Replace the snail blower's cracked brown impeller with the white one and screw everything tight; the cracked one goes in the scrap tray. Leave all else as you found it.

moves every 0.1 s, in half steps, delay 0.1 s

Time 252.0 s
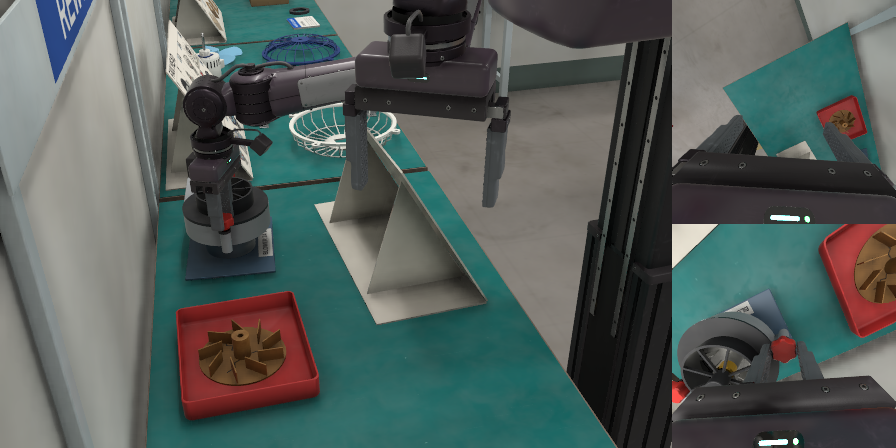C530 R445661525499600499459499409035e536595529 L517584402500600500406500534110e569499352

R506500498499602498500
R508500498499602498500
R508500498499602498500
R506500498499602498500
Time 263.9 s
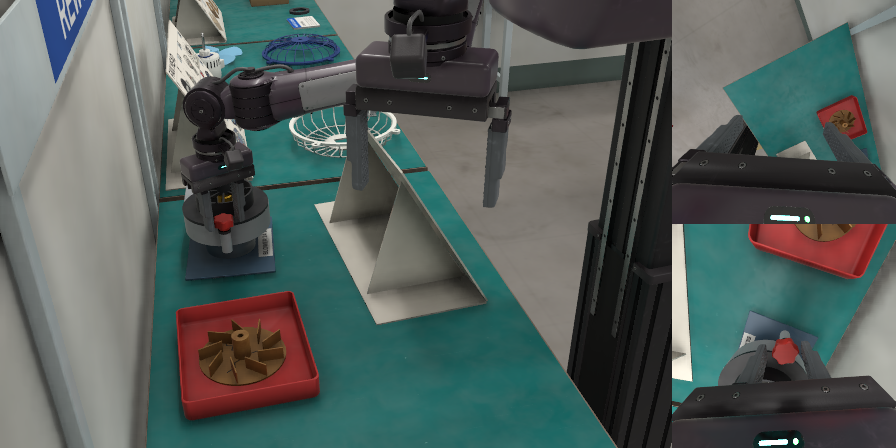C530 R446661525500600500430500429046e536595529 L517584402500600500406500534110e568499352

R502498501500394500500
R502498499500394500500
R502500501500394500500
R501500502498394501500
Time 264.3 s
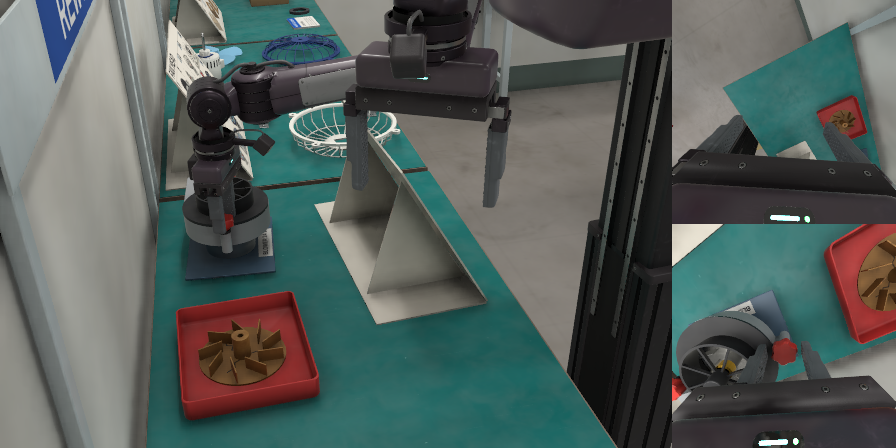C530 R446661525500600501504501400046e536595532 L517584402500600500406500534110e568499352

R502500501498396499500e478494517
R502500501500396500500
R502498501500394500500
R502498499500394500500
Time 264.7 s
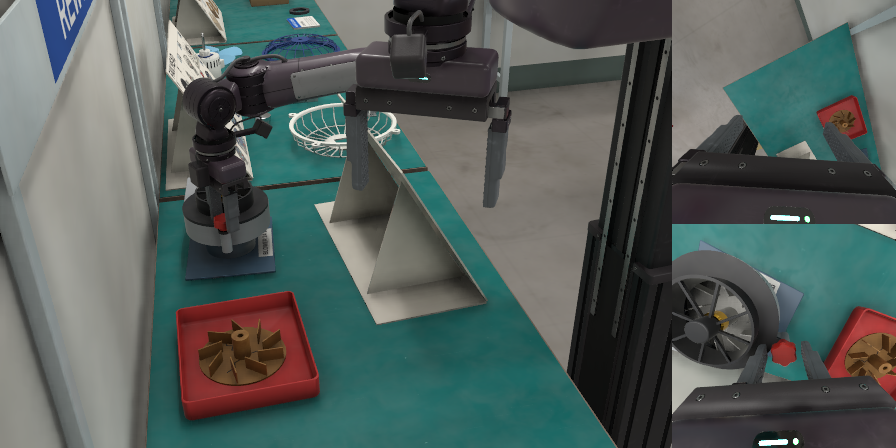C530 R446661525500600500575500434046e532594536 L517584402500600500406500534110e568499352

R501498502500394500500
R502498501500394500500
R502498499499394498500
R502498499499394498500
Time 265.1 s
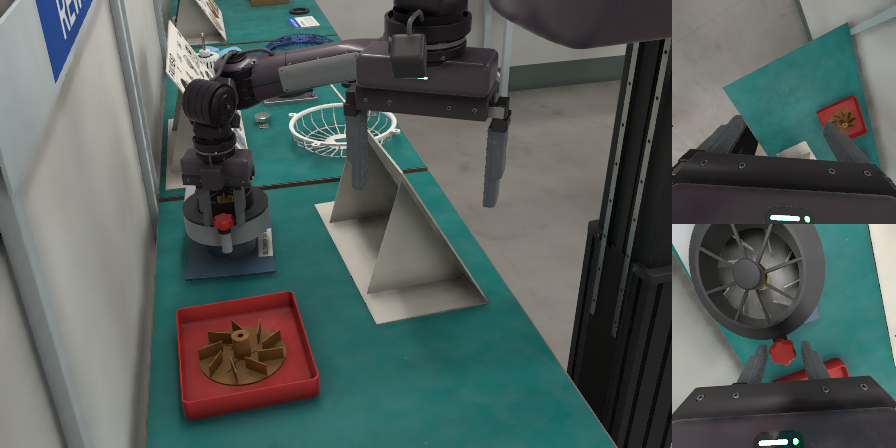C530 R446661525500600500600500499046e528592541 L517584402500600500406500534110e569499352

R500498500498394501500
R502498501498394501500
R502498501500396500500e470476532
R502498501500396500500
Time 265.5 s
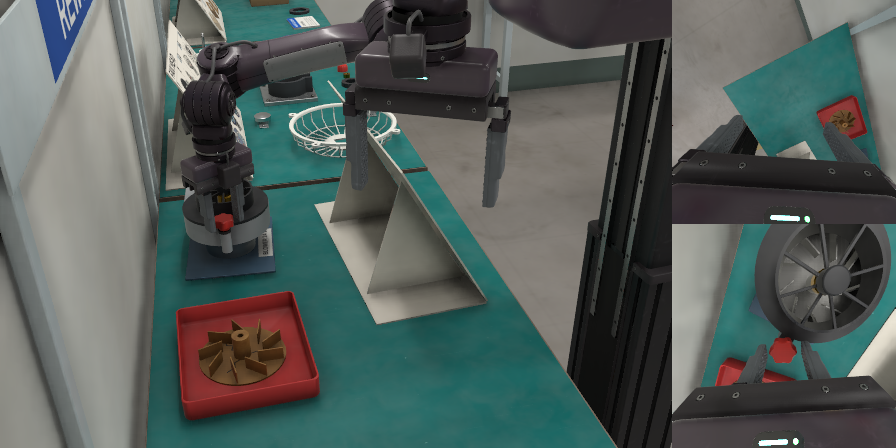C530 R446661525500600500562500579046e520586550 L517584402500600500406500534110e569499352

R502500501500394500500
R501498502500394500500e473476523
R500496500500394500500
R502498499500394500500
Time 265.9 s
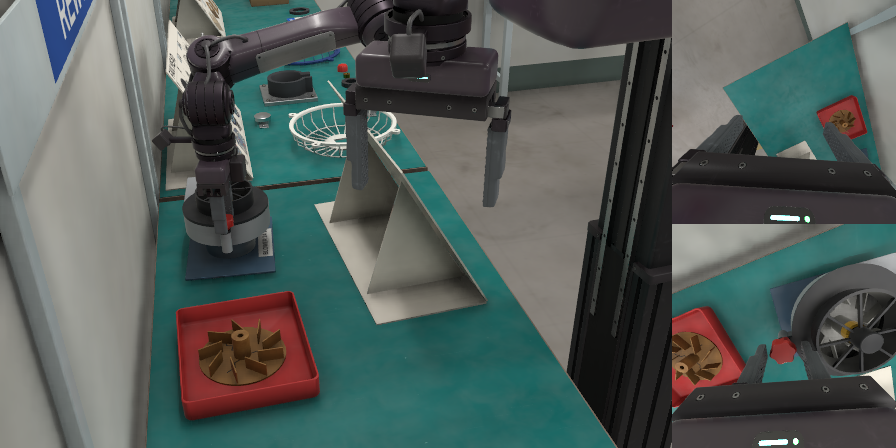C530 R446661525500600500486500599046e515581557 L517584402500600500406500534110e569499352

R502498501500400500500
R502498499498438499500
hold
R502498499500498500500
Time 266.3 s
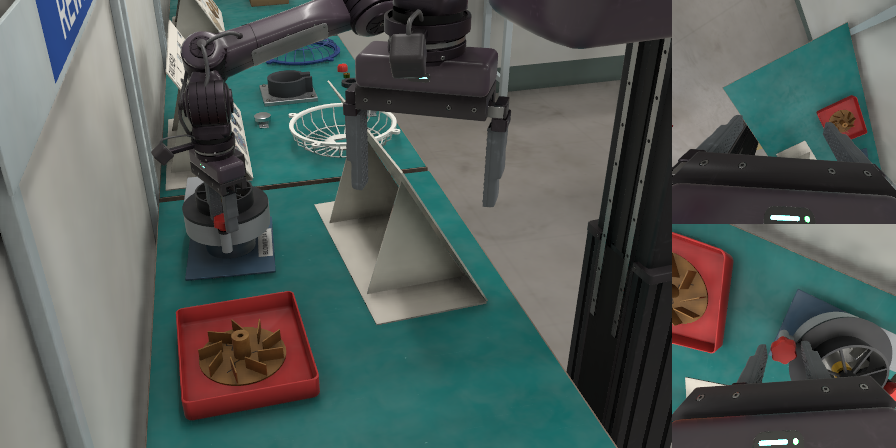C530 R446661525500600500442500581046e512578560 L517584402500600500406500534110e569499352

R502498499500500500460
R502498499500500500460
R502498501500500500460
hold
hold
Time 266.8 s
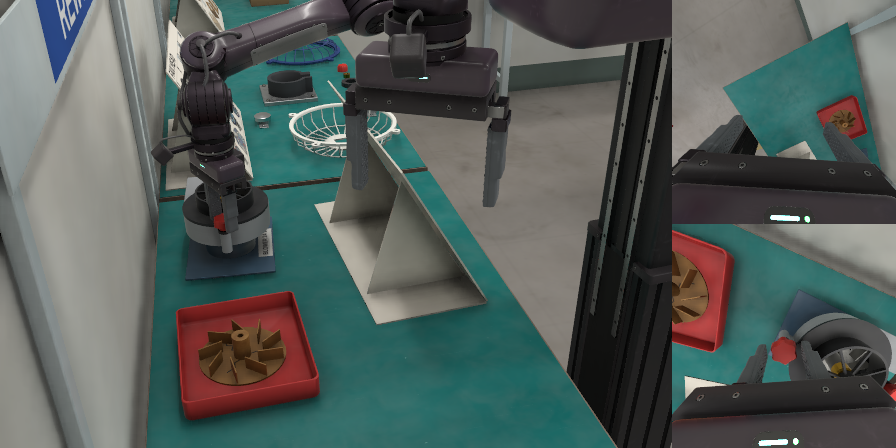C530 R446661525500600500441500581034e512578560 L517584402500600500406500534110e569499352

R502498499500502500466
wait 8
R504498499
hold
hold
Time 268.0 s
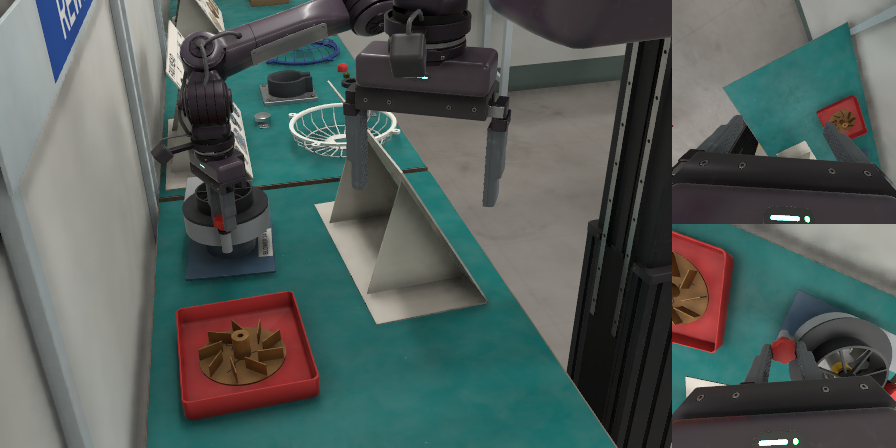C530 R446661525500600500442500581033e512578559 L517584402500600500406500534110e569499352

R502498499501544502500e508514485
R502498499501590502500
R504498499500608500500
R504498499500608500500e519522471
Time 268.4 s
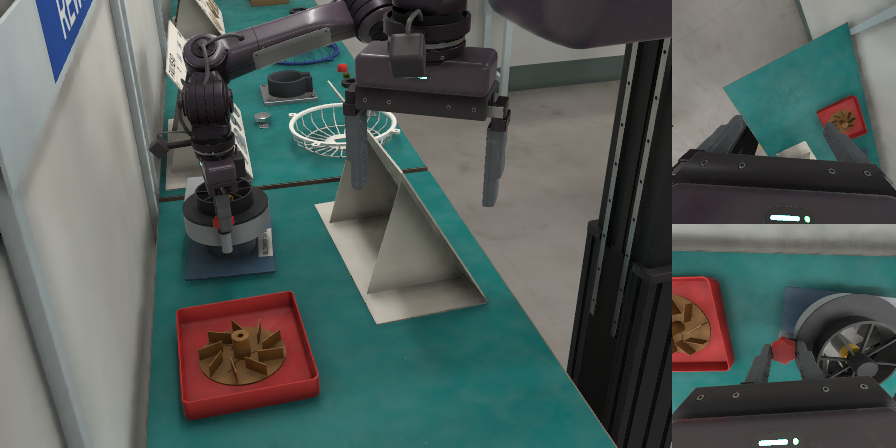C530 R446661525500600500492500600033e515581556 L517584402500600500406500534110e569499352

R504498499500608500500
R504498499500608500500
R504498499500608500500
R504498499500608500500e523524460
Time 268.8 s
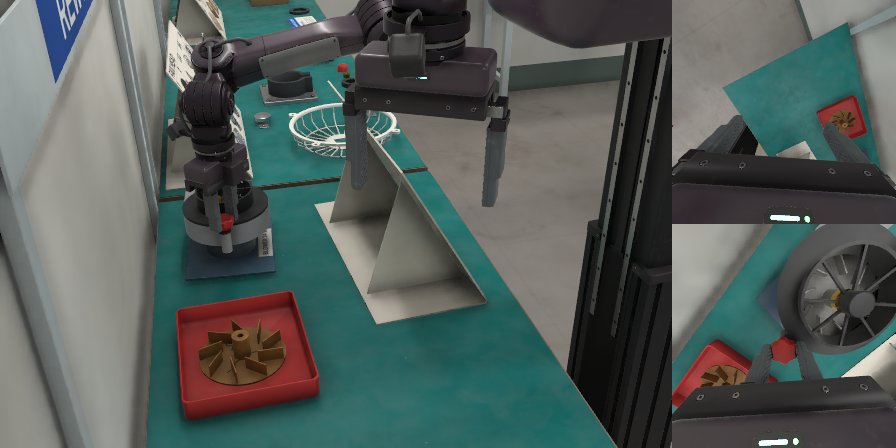C530 R446661525500600500559500580033e519585552 L517584402500600500406500534110e569499352

R504498499500608500500
R504498501500606500500
R504498501500606500500
R505498503500608500500
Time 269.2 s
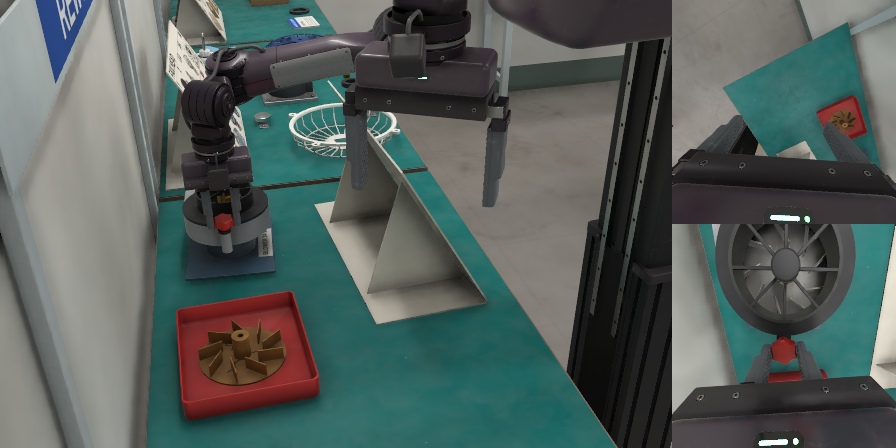C530 R446661525500600500600500502033e526591542 L517584402500600500406500534110e569499352

R507498502500608500500
R507498502500608500500
R507498502500608500500
R507498502500606500500
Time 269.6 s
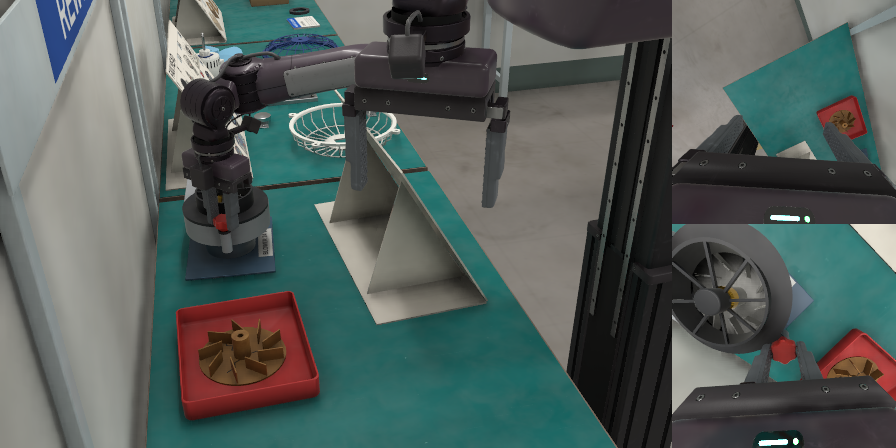C530 R446661525500600500569500428033e532594536 L517584402500600500406500534110e569499352

R507498502499606498500
R507498502499608498500
R508498500500608500500
R508498500498608501500
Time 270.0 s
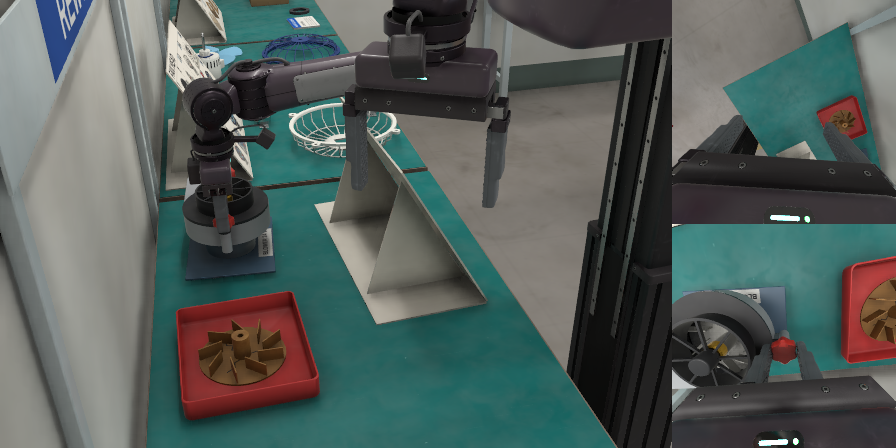C530 R445661525500600500494500400033e536595533 L517584402500600500406500534110e569499352

R508498500498606499500
R508500500498606499500
R506498500498608501500
R506498500498608501500
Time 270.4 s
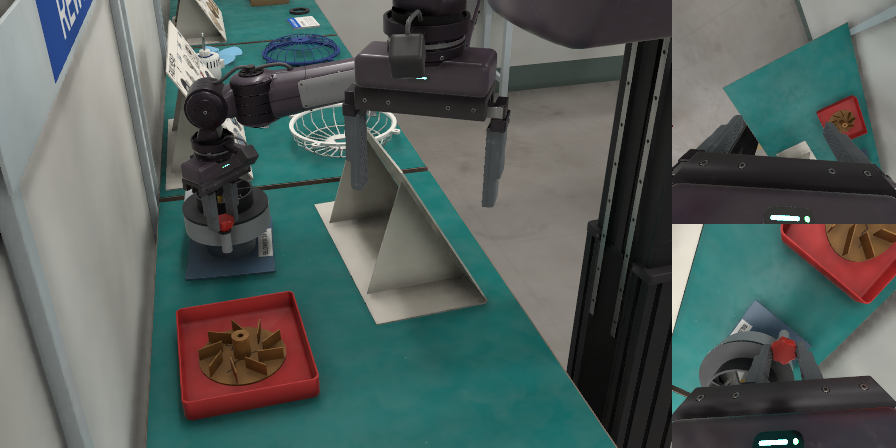C530 R446662525500600501423500436033e536595530 L517584402500600500406500534110e569499352

R506498500498608501500
R506500500498608501500
R506500498498608501500
R506500498498608501500
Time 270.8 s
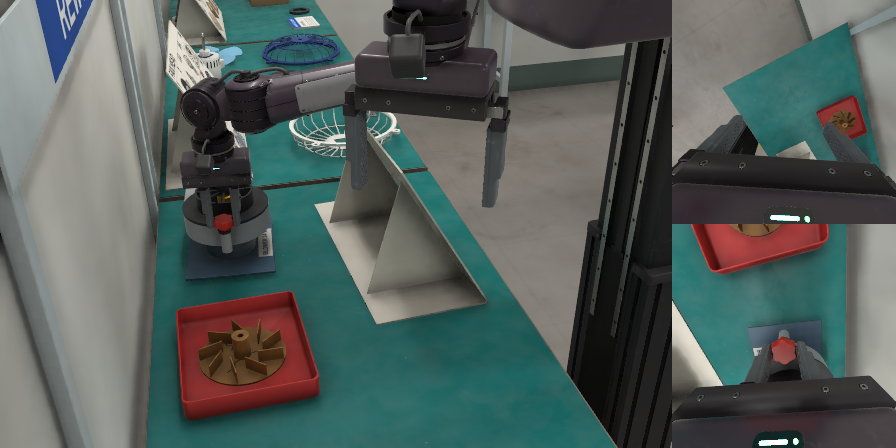C530 R446662525500600500401500512033e534594526 L517584402500600500406500534110e569499352

R506500498498608501500
R504500499500610500500
R504500499500610500500
R504500499500612500500
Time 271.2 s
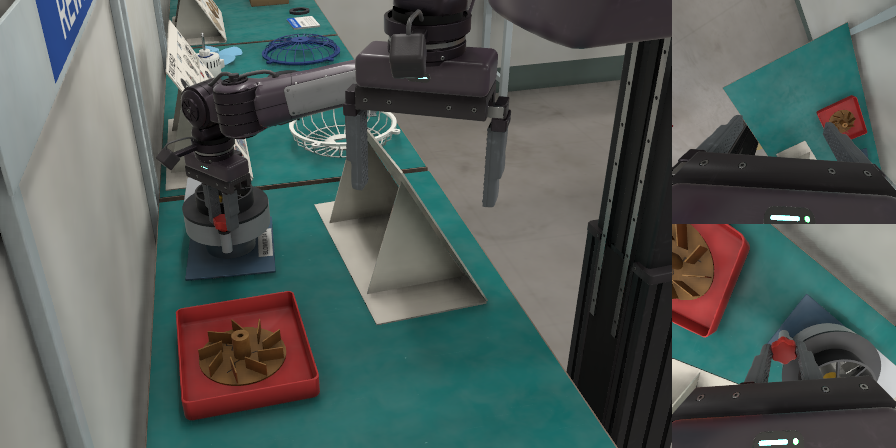C530 R446662525500600500439500579033e530592521 L517584402500600500406500534110e569499352

R504500499500614500500e472484462
R504500499500608500500
R506500500499570498500
hold
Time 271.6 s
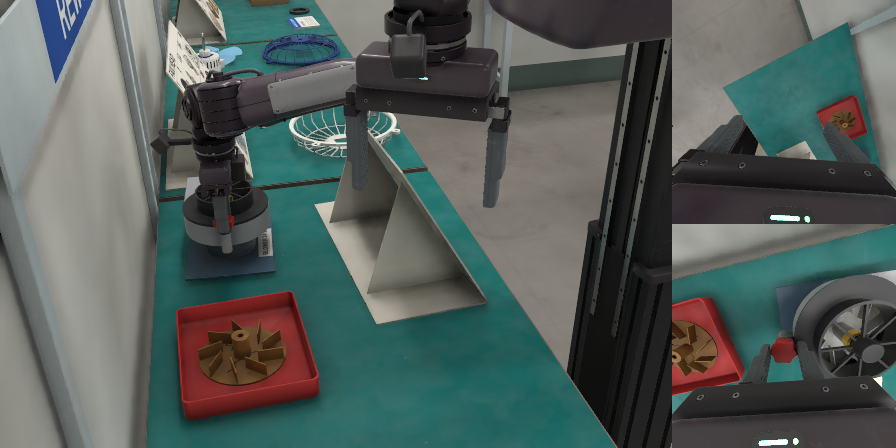C530 R446662525500600500503500600035e525590514 L517584402500600500406500534110e569499352

hold
hold
R502500501500502500514
R502500501500502500511
hold
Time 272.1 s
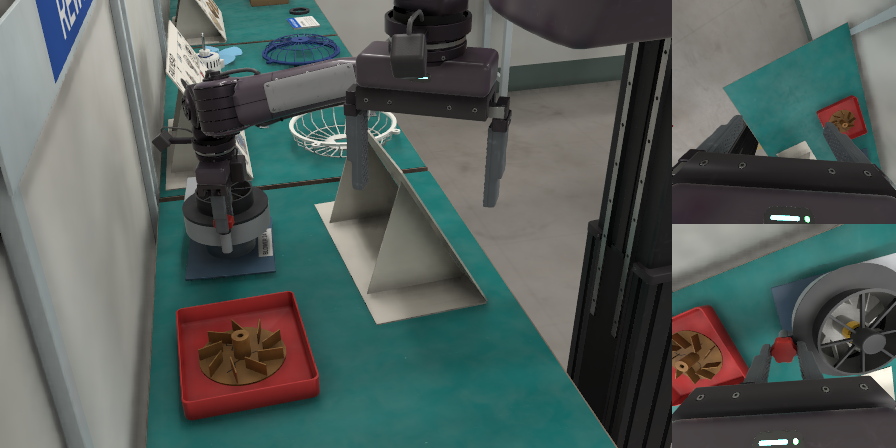C530 R446662525500600500505500600034e525589514 L517584402500600500406500534110e569499352

hold
R501498502
hold
hold
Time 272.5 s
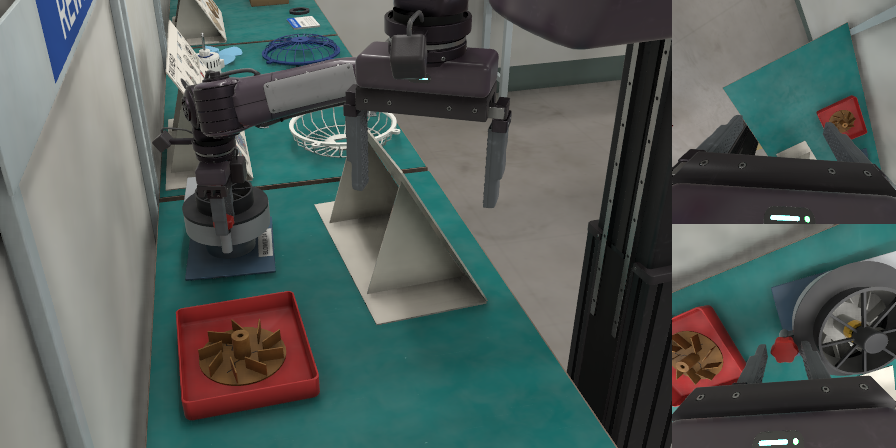C530 R446662525500600500506500600045e525589514 L517584402500600500406500534110e569499352

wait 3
R502488501500500500524
R501468502e498502520
R507452502e506510546
R522444497e516518573
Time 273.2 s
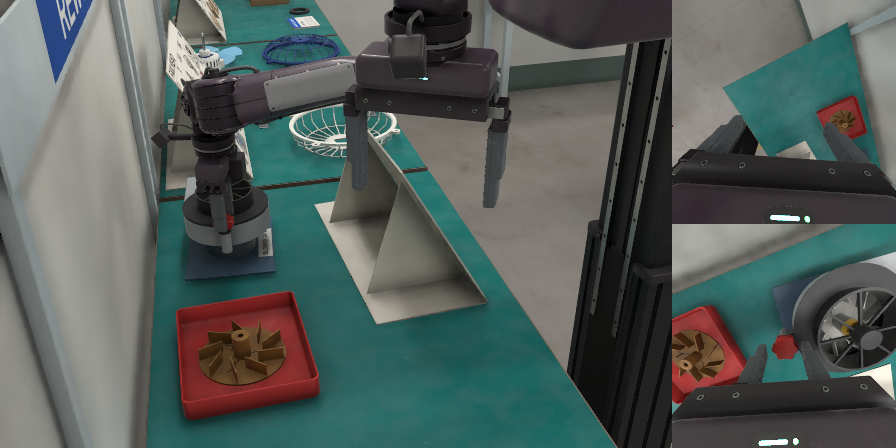C530 R446657525500600500506500600054e526591519 L517584402500600500406500534110e568499352

R540454494498478501500e536524585
R553470490498440501500e562524573
R559482488499416498500e569518550
R559488488499410498500e565510528
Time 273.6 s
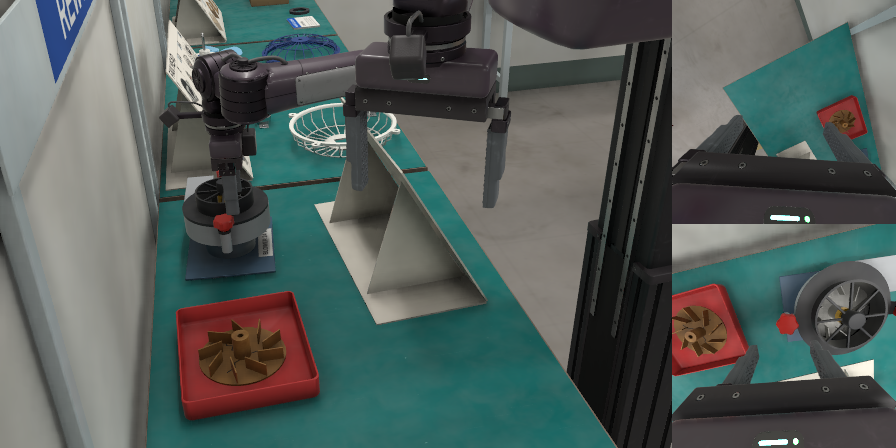C530 R455649523500600500477500597070e538595535 L517584402500600500406500534110e569499352

R559494488500430500500e556506521
R561496486498468501500e550504520
R549498489e534502517
R524498497500500500500e513500509
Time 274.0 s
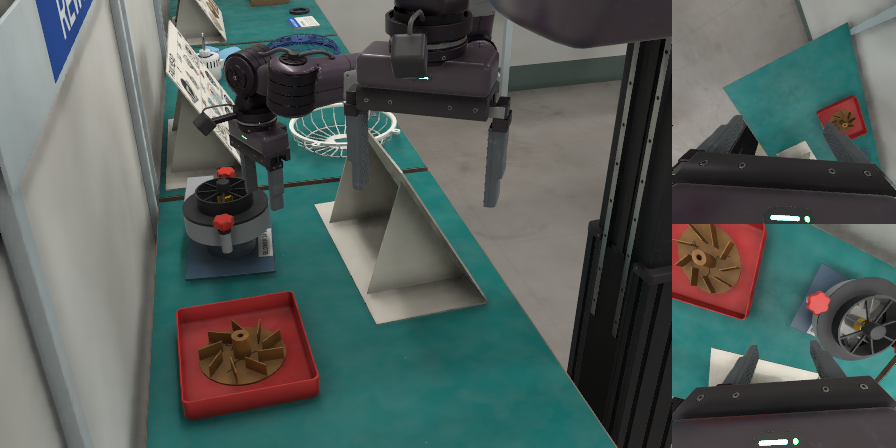C530 R468647520500600500440500580069e550596540 L517584402500600500406500534110e568499352

hold
hold
hold
hold
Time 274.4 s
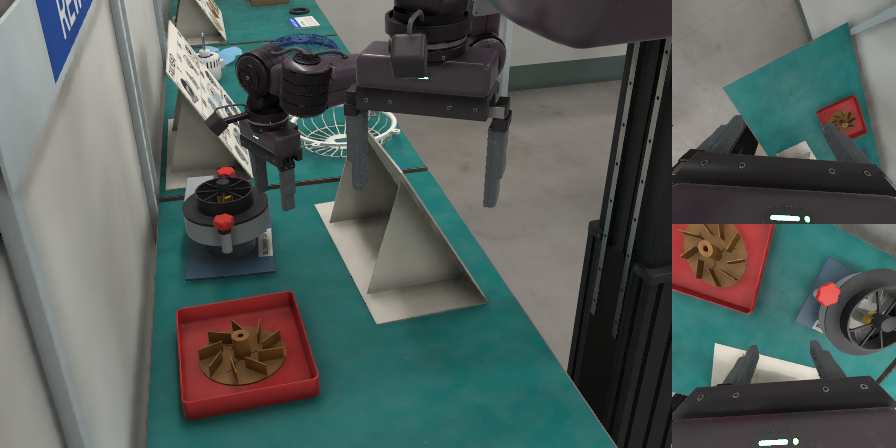C530 R469647520500600500440500580069e550596541 L517584402500600500406500534110e568499352

hold
R501500504
R502500506
hold
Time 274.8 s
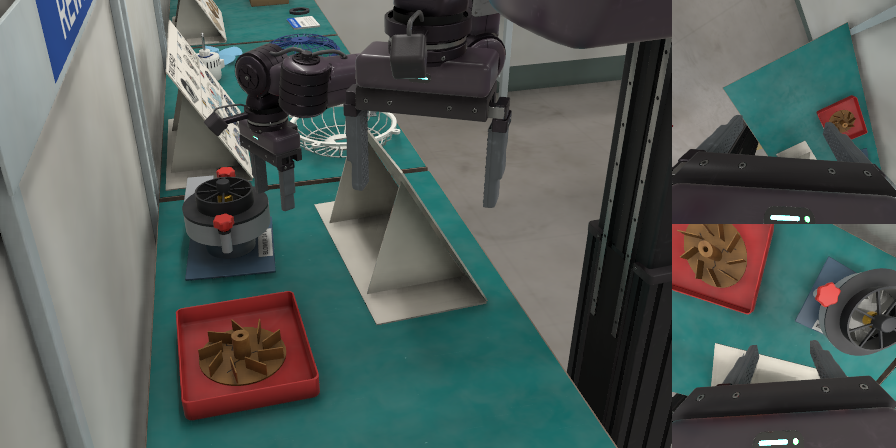C530 R469647520500600500440500580069e550596541 L517584402500600500406500534110e568499352

hold
hold
hold
hold
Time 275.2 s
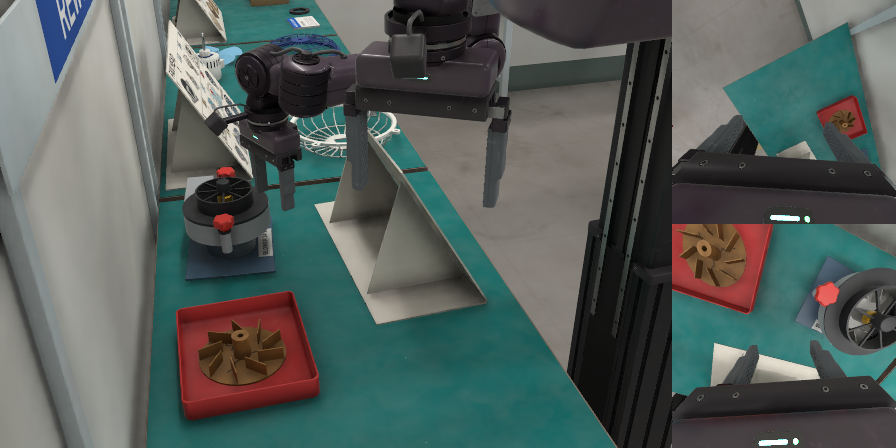C530 R469647520500600500440500580069e550596541 L517584402500600500406500534110e568499352

hold
hold
hold
hold
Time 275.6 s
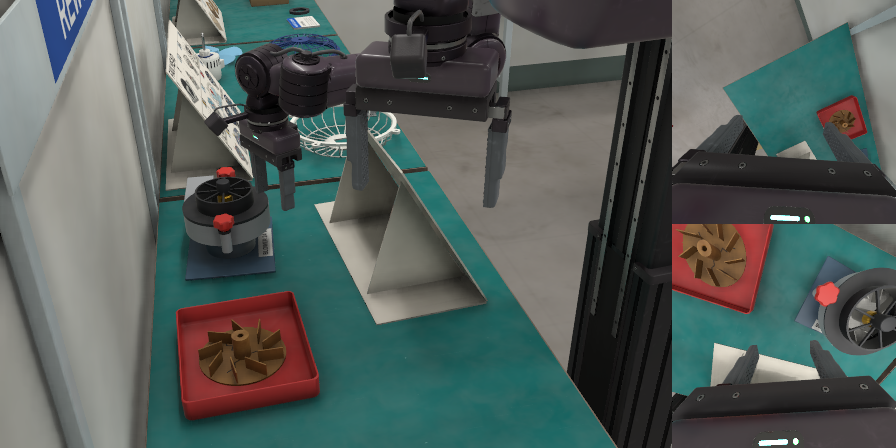C530 R469647520500600500440500580069e550596541 L517584402500600500406500534110e568499352

done
